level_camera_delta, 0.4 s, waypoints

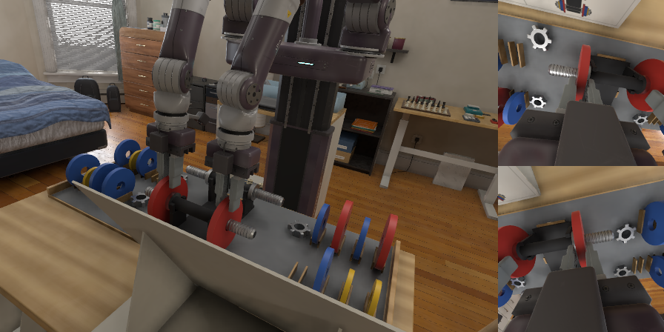R -149 325 587, -4 100 -6, -88 0 47, 20. L -14 326 515, -3 100 -6, -88 0 47, 20. Base. Camera 455, 4 43 90, 100 -9 0

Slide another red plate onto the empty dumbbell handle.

R487426514500500500500 L518444504501500500500 B500500500
